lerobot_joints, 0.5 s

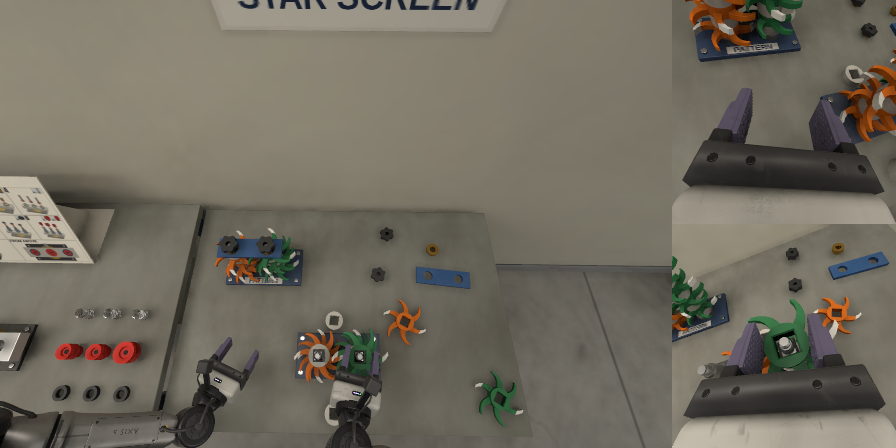R joints -16 19 -69 118 -72 -85 -97, 209 -55 216, 87 -20 -44, -22 -97 0, 51. L joints 14 58 -102 110 -73 -60 -59, 220 240 126, 82 -34 -45, -38 -92 0, 67. Torso joints 594. Base. Head 0 66. Camera 219 0 920, 41 0 -91, 0 -100 0
{"right_j1.pos": -16.2, "right_j2.pos": 19.0, "right_j3.pos": -69.4, "right_j4.pos": 117.6, "right_j5.pos": -71.8, "right_j6.pos": -85.3, "right_j7.pos": -97.3, "right_grip.pos": 54, "left_j1.pos": 14.4, "left_j2.pos": 57.7, "left_j3.pos": -102.4, "left_j4.pos": 110.1, "left_j5.pos": -73.4, "left_j6.pos": -59.5, "left_j7.pos": -59.3, "left_grip.pos": 71, "t1.pos": 593.7, "forward.pos": 0.0, "left.pos": 0.0, "turn_left.pos": 0.0, "pan.pos": 0.1, "tilt.pos": 66.0}

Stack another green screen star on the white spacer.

{"right_j1.pos": -15.5, "right_j2.pos": 18.4, "right_j3.pos": -68.7, "right_j4.pos": 107.5, "right_j5.pos": -71.9, "right_j6.pos": -81.7, "right_j7.pos": -88.6, "right_grip.pos": 46, "left_j1.pos": 14.4, "left_j2.pos": 57.6, "left_j3.pos": -102.4, "left_j4.pos": 110.1, "left_j5.pos": -73.4, "left_j6.pos": -59.5, "left_j7.pos": -59.2, "left_grip.pos": 71, "t1.pos": 593.7, "forward.pos": 0.0, "left.pos": 0.0, "turn_left.pos": 0.0, "pan.pos": 0.2, "tilt.pos": 66.0}
